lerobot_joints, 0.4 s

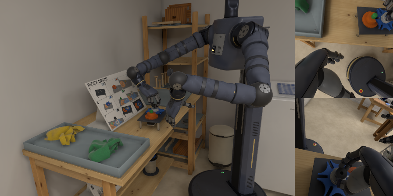R joints 65 12 -76 58 -77 89 101, 491 -20 959, -18 -14 -97, -57 82 -1, 23, tips 16 26 124, 24 64 125, 6 64 125, -10 43 56, -22 42 51. L joints 25 45 -20 96 78 -101 25, 425 264 999, -68 -35 -64, -73 27 63, 96, tips 15 12 123, 21 -106 124, 4 -106 125, -13 -107 122, -28 -104 102. Torso joints 827. Base. Camera 749 1161 1375, -17 -94 -30, -98 19 -5
{"right_j1.pos": 64.5, "right_j2.pos": 11.7, "right_j3.pos": -76.3, "right_j4.pos": 57.7, "right_j5.pos": -77.0, "right_j6.pos": 89.5, "right_j7.pos": 101.4, "right_grip.pos": 24, "right_thumb_x.pos": 15.7, "right_thumb_y.pos": 26.5, "right_thumb_z.pos": 124.0, "right_index_x.pos": 23.7, "right_index_y.pos": 64.5, "right_index_z.pos": 125.5, "right_middle_x.pos": 6.4, "right_middle_y.pos": 63.7, "right_middle_z.pos": 125.0, "right_ring_x.pos": -9.8, "right_ring_y.pos": 42.8, "right_ring_z.pos": 55.7, "right_little_x.pos": -22.0, "right_little_y.pos": 42.2, "right_little_z.pos": 50.6, "left_j1.pos": 25.0, "left_j2.pos": 45.2, "left_j3.pos": -19.5, "left_j4.pos": 95.6, "left_j5.pos": 77.8, "left_j6.pos": -100.6, "left_j7.pos": 25.3, "left_grip.pos": 100, "left_thumb_x.pos": 15.0, "left_thumb_y.pos": 12.0, "left_thumb_z.pos": 123.1, "left_index_x.pos": 21.1, "left_index_y.pos": -105.7, "left_index_z.pos": 124.2, "left_middle_x.pos": 4.0, "left_middle_y.pos": -106.2, "left_middle_z.pos": 125.3, "left_ring_x.pos": -12.6, "left_ring_y.pos": -106.9, "left_ring_z.pos": 121.5, "left_little_x.pos": -28.1, "left_little_y.pos": -104.4, "left_little_z.pos": 102.2, "t1.pos": 826.6, "forward.pos": 0.0, "left.pos": 0.0, "turn_left.pos": 0.0}

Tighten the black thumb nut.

{"right_j1.pos": 58.0, "right_j2.pos": 29.5, "right_j3.pos": -74.4, "right_j4.pos": 85.1, "right_j5.pos": -88.5, "right_j6.pos": 58.6, "right_j7.pos": 150.7, "right_grip.pos": 8, "right_thumb_x.pos": 16.4, "right_thumb_y.pos": 40.4, "right_thumb_z.pos": 120.1, "right_index_x.pos": 22.3, "right_index_y.pos": 56.4, "right_index_z.pos": 123.2, "right_middle_x.pos": 5.8, "right_middle_y.pos": 56.2, "right_middle_z.pos": 122.0, "right_ring_x.pos": -9.9, "right_ring_y.pos": 42.2, "right_ring_z.pos": 56.0, "right_little_x.pos": -21.5, "right_little_y.pos": 41.7, "right_little_z.pos": 50.9, "left_j1.pos": 25.1, "left_j2.pos": 45.1, "left_j3.pos": -19.6, "left_j4.pos": 95.5, "left_j5.pos": 77.8, "left_j6.pos": -100.6, "left_j7.pos": 25.2, "left_grip.pos": 100, "left_thumb_x.pos": 15.0, "left_thumb_y.pos": 12.0, "left_thumb_z.pos": 123.1, "left_index_x.pos": 21.1, "left_index_y.pos": -105.6, "left_index_z.pos": 124.2, "left_middle_x.pos": 4.0, "left_middle_y.pos": -106.2, "left_middle_z.pos": 125.3, "left_ring_x.pos": -12.6, "left_ring_y.pos": -106.9, "left_ring_z.pos": 121.5, "left_little_x.pos": -28.2, "left_little_y.pos": -104.4, "left_little_z.pos": 102.2, "t1.pos": 826.7, "forward.pos": 0.0, "left.pos": 0.0, "turn_left.pos": 0.0}
